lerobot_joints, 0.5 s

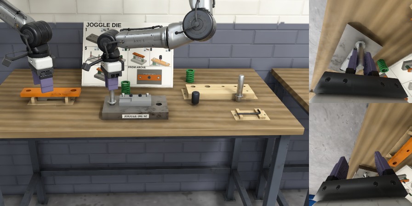R joints -49 46 -23 126 9 -64 120, 54 -303 175, -1 -1 -100, -96 -26 1, 70. L joints 22 0 -125 95 18 -81 -139, -9 -57 115, -1 0 -100, -99 -10 1, 20. Torso joints 711. Base. Camera 1181 -300 636, -85 30 -44, 32 95 2
{"right_j1.pos": -48.8, "right_j2.pos": 46.1, "right_j3.pos": -22.8, "right_j4.pos": 125.6, "right_j5.pos": 9.4, "right_j6.pos": -63.8, "right_j7.pos": 120.2, "right_grip.pos": 74, "left_j1.pos": 22.3, "left_j2.pos": 0.3, "left_j3.pos": -125.3, "left_j4.pos": 94.6, "left_j5.pos": 18.3, "left_j6.pos": -81.0, "left_j7.pos": -139.4, "left_grip.pos": 21, "t1.pos": 711.4, "forward.pos": 0.0, "left.pos": 0.0, "turn_left.pos": 0.0}

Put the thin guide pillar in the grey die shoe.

{"right_j1.pos": -48.8, "right_j2.pos": 46.0, "right_j3.pos": -22.8, "right_j4.pos": 125.6, "right_j5.pos": 9.4, "right_j6.pos": -63.9, "right_j7.pos": 120.2, "right_grip.pos": 74, "left_j1.pos": 21.9, "left_j2.pos": 0.1, "left_j3.pos": -125.8, "left_j4.pos": 92.4, "left_j5.pos": 17.9, "left_j6.pos": -79.6, "left_j7.pos": -139.5, "left_grip.pos": 0, "t1.pos": 711.5, "forward.pos": -0.1, "left.pos": -0.1, "turn_left.pos": 0.0}
